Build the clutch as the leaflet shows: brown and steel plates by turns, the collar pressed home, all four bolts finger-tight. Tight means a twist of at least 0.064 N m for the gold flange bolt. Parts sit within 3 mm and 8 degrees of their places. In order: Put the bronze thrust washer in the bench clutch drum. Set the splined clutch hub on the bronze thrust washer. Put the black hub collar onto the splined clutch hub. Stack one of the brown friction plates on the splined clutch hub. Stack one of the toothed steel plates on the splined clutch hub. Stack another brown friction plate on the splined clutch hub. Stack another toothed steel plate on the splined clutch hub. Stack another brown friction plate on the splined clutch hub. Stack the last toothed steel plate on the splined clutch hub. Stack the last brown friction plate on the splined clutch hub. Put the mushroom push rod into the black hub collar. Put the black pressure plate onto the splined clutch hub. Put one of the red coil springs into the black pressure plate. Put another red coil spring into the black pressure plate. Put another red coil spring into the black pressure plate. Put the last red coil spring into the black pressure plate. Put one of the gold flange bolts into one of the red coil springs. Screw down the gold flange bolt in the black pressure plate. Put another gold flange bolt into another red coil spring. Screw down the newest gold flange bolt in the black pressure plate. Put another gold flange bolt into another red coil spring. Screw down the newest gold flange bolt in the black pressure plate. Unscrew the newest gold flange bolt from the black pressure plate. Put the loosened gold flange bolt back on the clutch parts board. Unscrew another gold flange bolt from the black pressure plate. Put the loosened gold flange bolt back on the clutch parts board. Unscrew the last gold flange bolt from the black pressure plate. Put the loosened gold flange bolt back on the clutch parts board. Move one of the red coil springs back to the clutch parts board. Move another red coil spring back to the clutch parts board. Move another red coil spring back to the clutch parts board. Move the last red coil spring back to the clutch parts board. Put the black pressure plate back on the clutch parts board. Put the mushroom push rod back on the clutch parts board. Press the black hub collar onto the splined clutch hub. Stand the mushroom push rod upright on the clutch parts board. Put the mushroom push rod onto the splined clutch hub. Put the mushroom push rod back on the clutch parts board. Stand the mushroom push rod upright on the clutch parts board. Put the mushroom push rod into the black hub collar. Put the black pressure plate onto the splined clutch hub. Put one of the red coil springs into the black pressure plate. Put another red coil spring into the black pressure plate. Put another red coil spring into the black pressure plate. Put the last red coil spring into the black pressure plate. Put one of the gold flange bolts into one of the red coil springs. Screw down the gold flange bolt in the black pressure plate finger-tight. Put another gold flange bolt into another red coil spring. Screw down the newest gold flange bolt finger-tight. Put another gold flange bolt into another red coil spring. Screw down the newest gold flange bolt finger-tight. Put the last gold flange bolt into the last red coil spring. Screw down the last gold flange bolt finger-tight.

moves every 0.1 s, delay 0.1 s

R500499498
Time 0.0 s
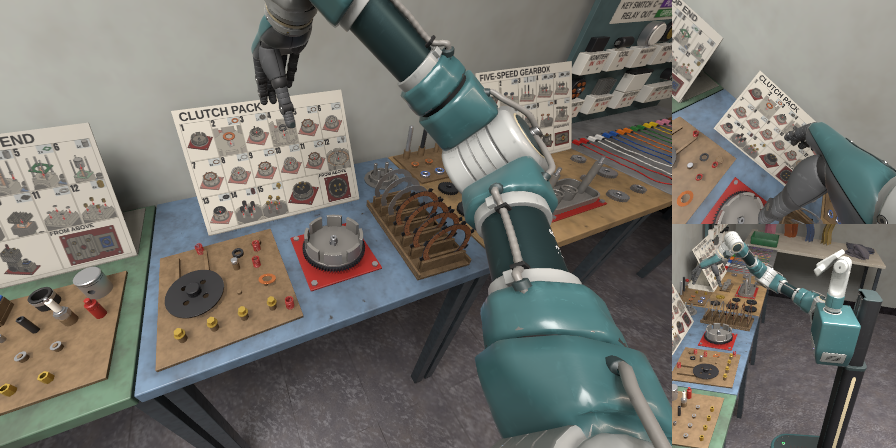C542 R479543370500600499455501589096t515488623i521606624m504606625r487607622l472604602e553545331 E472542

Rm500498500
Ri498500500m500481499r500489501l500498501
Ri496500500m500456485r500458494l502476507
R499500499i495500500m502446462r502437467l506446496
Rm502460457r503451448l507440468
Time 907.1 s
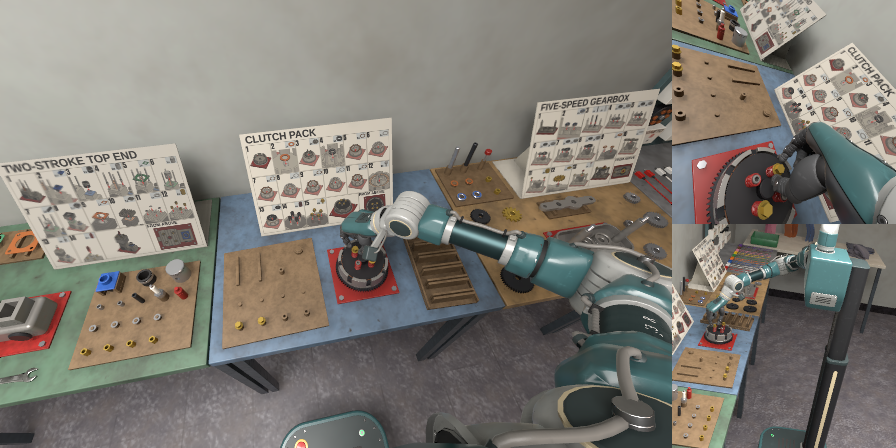C553 R516656347501600500413501549009t515529625i516564626m507542571r490541563l478540557e600587290 E489553

R500499500499462500500r500500502
R499499499499460500500m500501502r500500502
R498499499499458501500l501500501
R499499498499454500500
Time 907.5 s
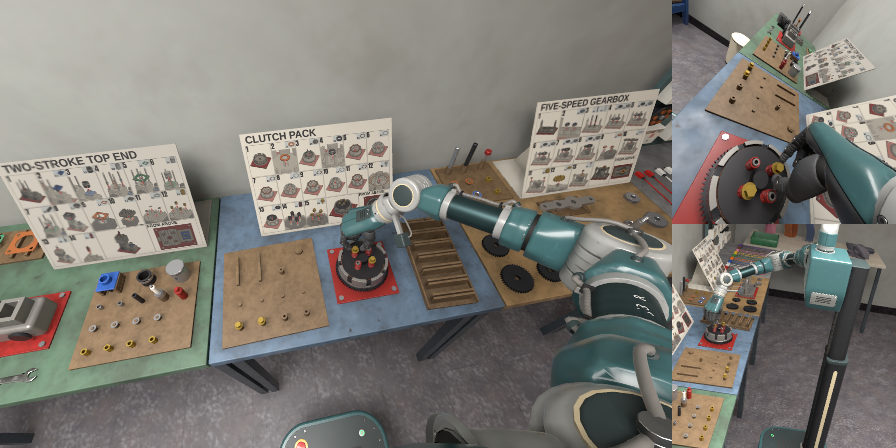C553 R516656348500600500400500493010t515529625i515564626m507543573r490540566l478540559e594587296 E489553

R499499498500449500500
R499499499500446499500l500499501e458500529
R499500499499445499500
R499499499499446499500e454492527
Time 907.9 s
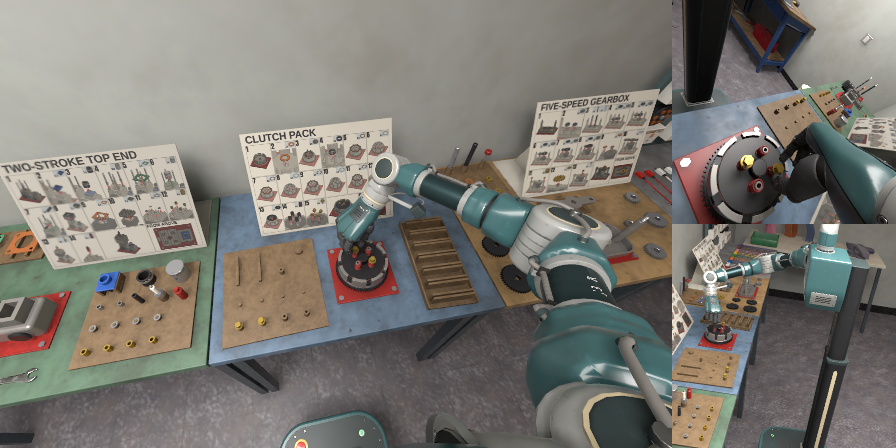C553 R516656347499600500434500425010t515529625i515564626m507543574r490540566l479539560e578588308 E489553

R500500498500446498500
R501499499501446498500e459490520
R500500499500446498500
R500500499500446498500
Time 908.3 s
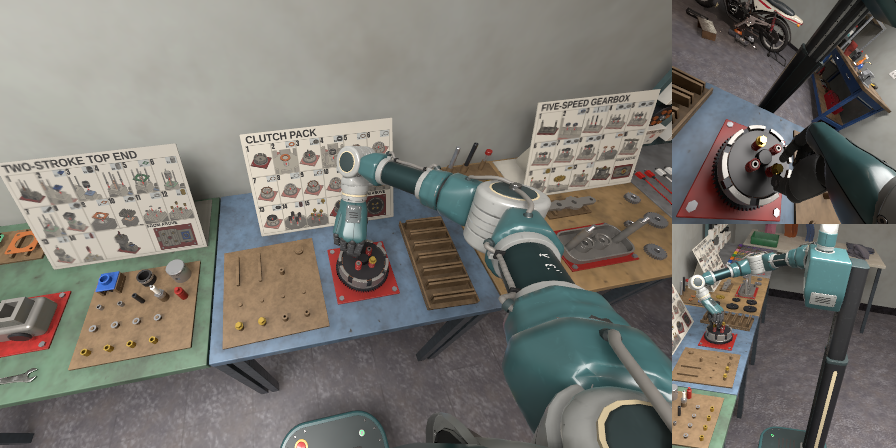C553 R516656347499600500507500400010t515529625i515564626m507543574r490540566l478539560e562584316 E489553

R500500499500453498500
R501500499500472498500e488493505
hold
R500500500
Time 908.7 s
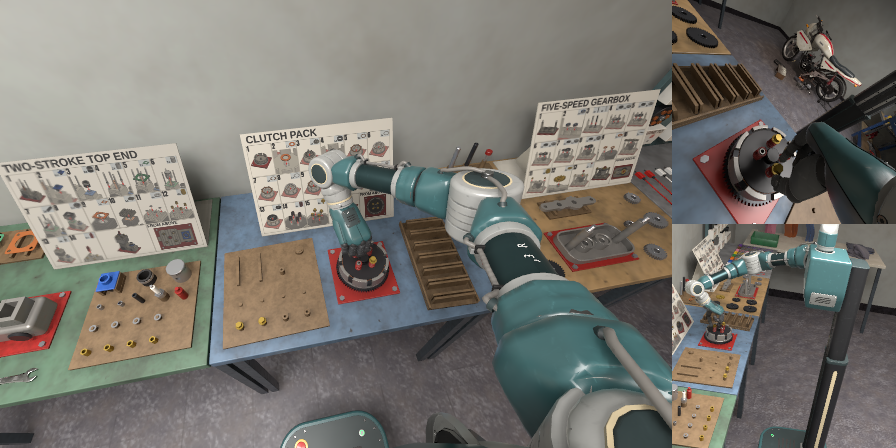C553 R516656347500600499550499413010t515529625i515564626m507543574r490540566l478539560e557581318 E489553

hold
hold
R499499498501501500500t500505500i500495500
R499499498501502500500t501506500i501494500
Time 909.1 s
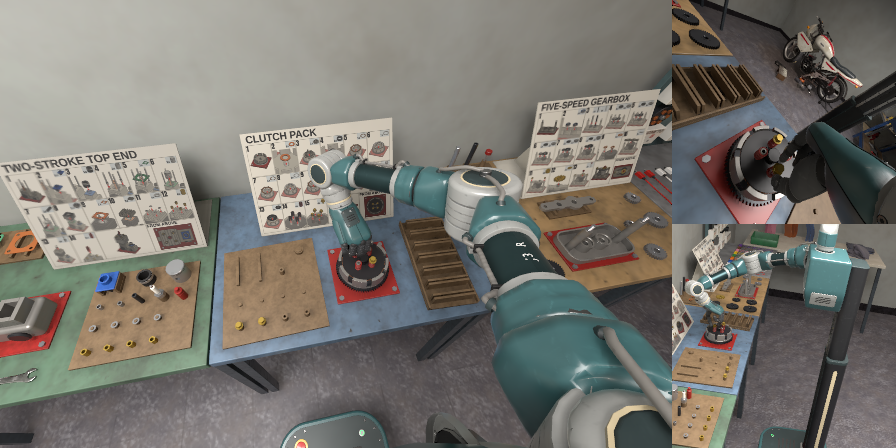C553 R516656347500600500549499413009t515529625i515564626m507543574r490540566l478539560e557581318 E489553

R500499499500504500500t500506500i501494500
R500500499500508500500t500505500i501494500
R499500499500518500500t500502499i500498499
R499500499500529500500t501506498i501494498r500500499l500500499
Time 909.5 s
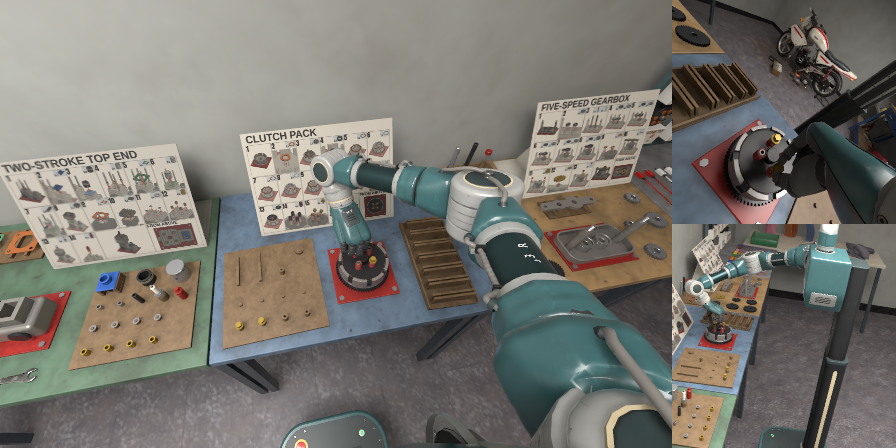C553 R516656347500600500536500407002t515534625i516558626m507543574r490540566l478539560e558582317 E489553

R499500499501542500500t502510496i502490496m500500497r500500497l501500497
R499500499501551501500t502512496i502488496e528506490
R499500499501554501500m500500497r500500497l501501497
R499500499501555501500m500500497r500500497l501501497
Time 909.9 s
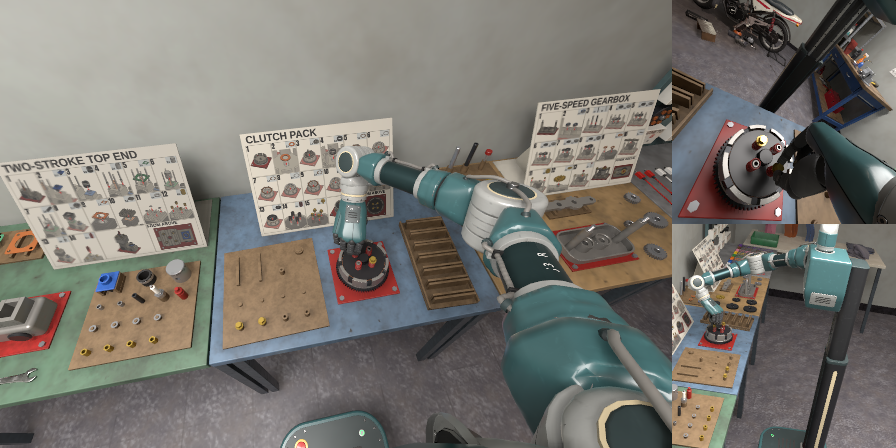C553 R516657347501600500467500406000t514536624i516558626m507543571r490540563l479539557e569585313 E489553

R499499499501555501500t503511497m500500497r500500497
R499500499501556501500m500500497r500500497l500500498e545502475
R499500500501556501500
R499500499501554501500m500500497r500501497l500500498
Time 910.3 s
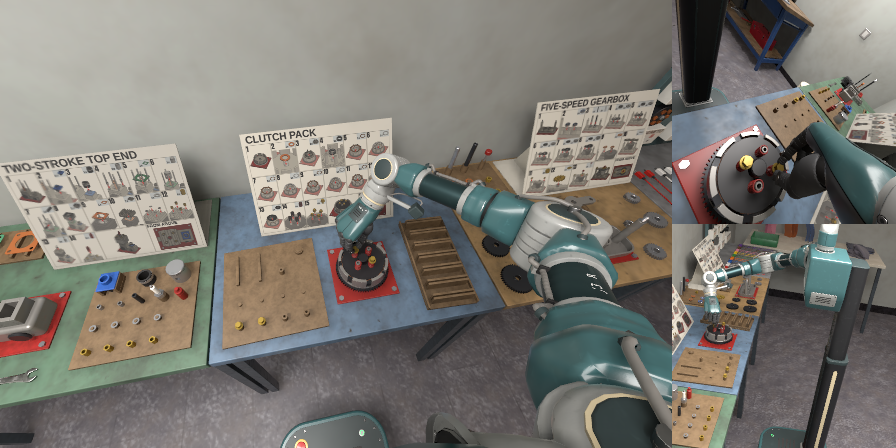C553 R516657348501600500408501461000t515535624i516557625m507544567r490540560l479540554e587587302 E489553

R499500499501549501500
R499500499501543501500m500500497r500501498l500501498e526491482
R499500499501540501500
R499500498501538501500m500501498r500501499l500501499e514501485
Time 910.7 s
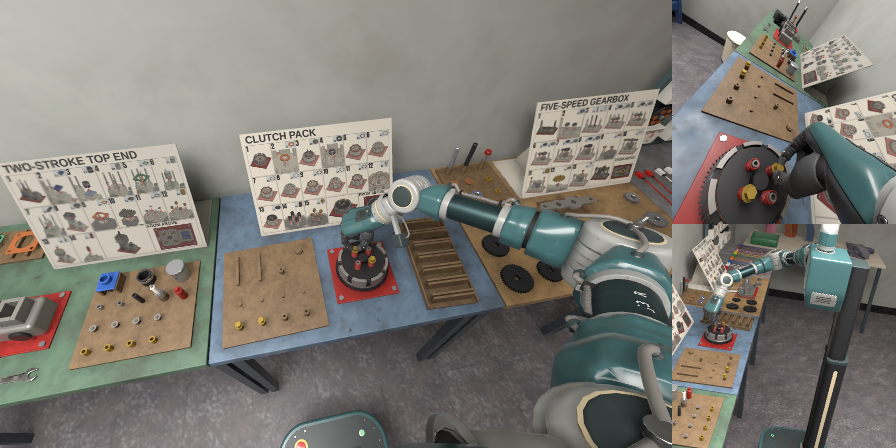C553 R516656348501600500404501526000t515535624i516557625m507544564r490541557l478540552e598583294 E489553

R498500498501537501500e508516481
R498500498500538500500e502531476
R498500499500542500500r499501499l500501499e492545472
R499500499501547500500e483552471
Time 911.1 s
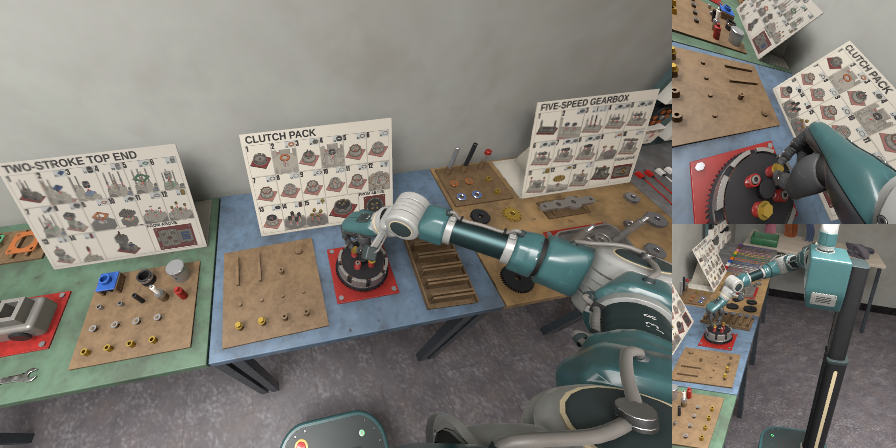C553 R515657348500600499433501574001t514535624i516557625m507545563r490542557l478541551e599596285 E489553

R499499499501552500500
R499499500501555500500
R499500500501556500500
R499499499500557500500
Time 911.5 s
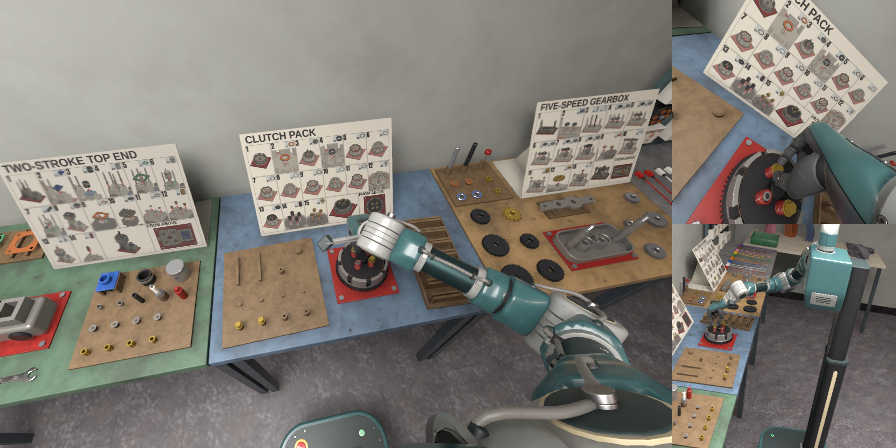C553 R516656348499600500506500600001t514535625i516557625m507545563r490542556l478542551e585614279 E489553

R499499499500557499500
R498499499500554499500e442521508
R498499498500535499500
R498499498499514499500t504512496r500501500
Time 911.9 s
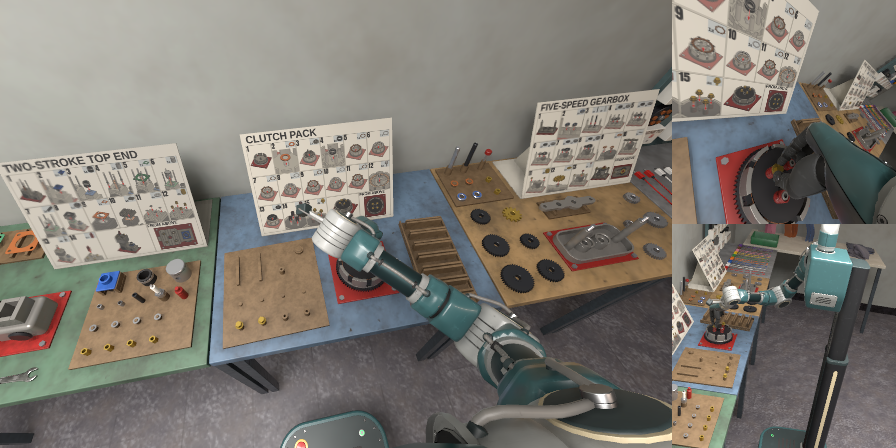C553 R516657348499600501569500572001t514535624i516557625m507545563r490542556l478542551e565624280 E489553

hold
hold
hold
R499499499500497499500t504510497i501492497
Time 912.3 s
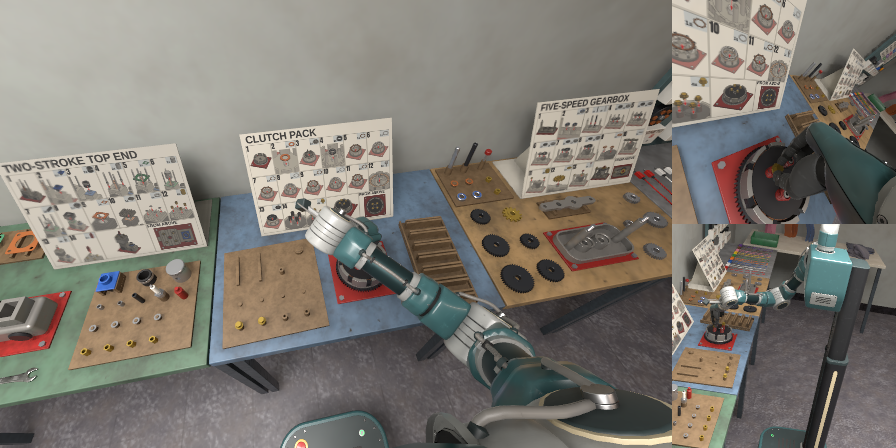C553 R516657348500600500571500570001t514535624i516557625m507545563r490543556l478542551e563624281 E489553

R500499498500491500500t501504499i500497499
R500499499500474500500t500499500i500501500
R499499499500457499500
R500499499500449499500t500498500i500501500e554475497
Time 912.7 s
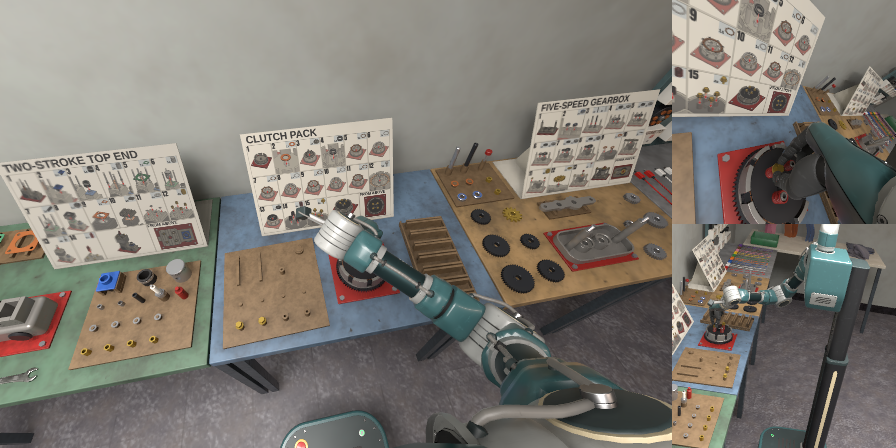C553 R516656348501600500542500591004t515533625i516559626m507545563r490543556l478542551e574621279 E489553

R500499498499448500500t500498500i500502500
R499499498499448500500t499496500i499505500m500500501r500499501l500500501
R498500498500448500500t500497500m500500504r500498503l500498504
R498500499500450501500t500499500m500499504r500499503l500499503
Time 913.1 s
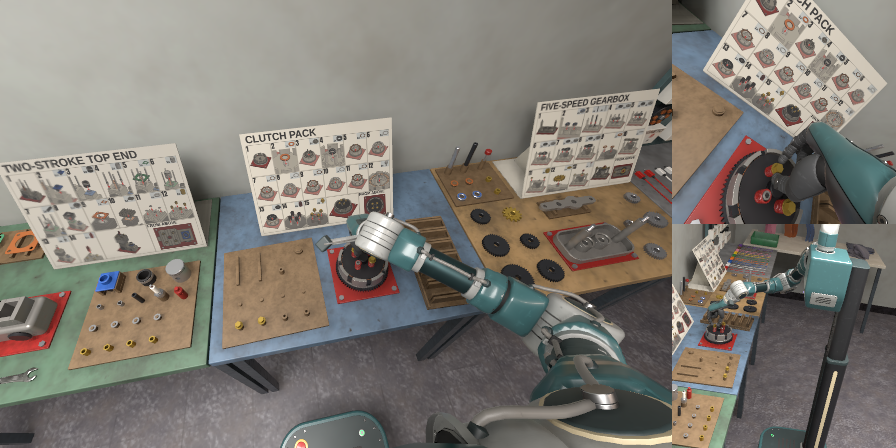C553 R516656348502600500466501594010t514529625i515563626m507545565r490542557l478541552e593607279 E489553

R499500499499453501500m499499507r500499506l501498505e524460516
R500499499499456500500m499499506r500499505l501500503
R501499500499458500500m500500505r500500504l500500503
R500499499499459501500m500500502r500500502l500500502
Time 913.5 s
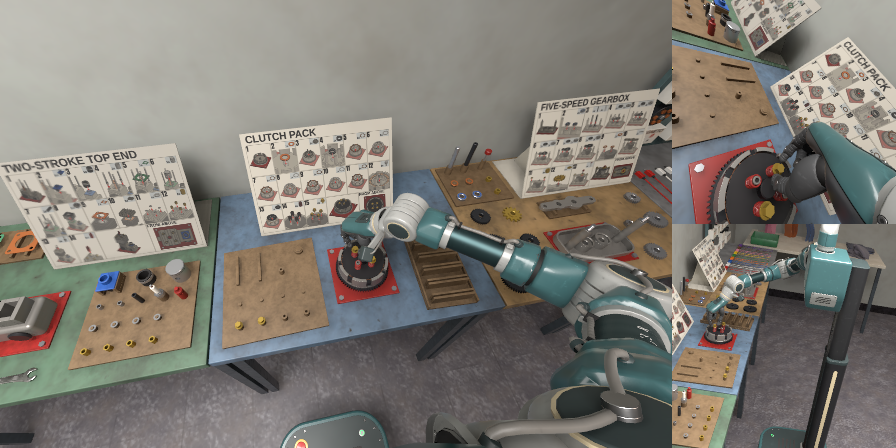C553 R516656348502600500415502553009t515530625i515564626m506543572r490541563l478540557e599594286 E489553

R499499499500458501500m500500502r500500502
R499500498499457501500l501500501
R499500499499454500500l501500501
R498500499499450500500r500499501
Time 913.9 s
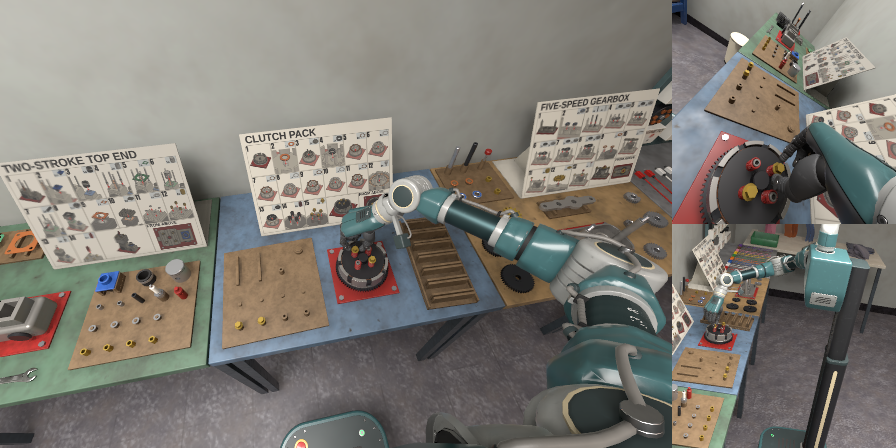C553 R516656348501600500400501492009t515530625i515564626m506543574r490541565l479540558e593592294 E489553

R498500498499448500500
R499500498499448499500l500499501
R499500498500463499500
R499499499500484499500
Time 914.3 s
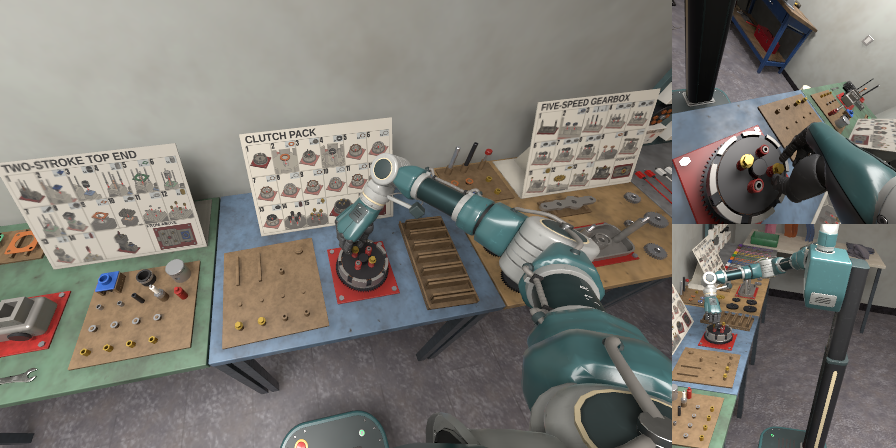C553 R515656347499600500428500431009t515530625i515564626m506543574r490540566l478539560e579593304 E489553

hold
R501499498
hold
R499500499500495500500
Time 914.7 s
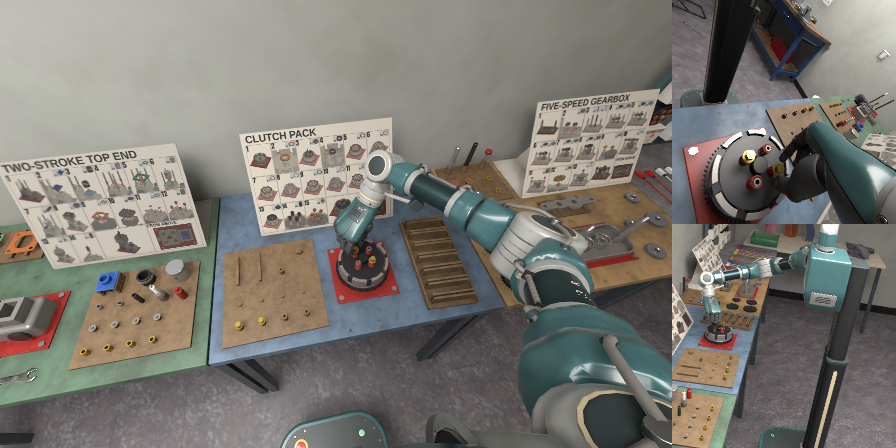C553 R516656347500600500430500429009t515530625i515564626m506543574r490540566l478539560e578593305 E489553

R500499499500490500500
R500499499500491499500
hold
R499499499500499500500
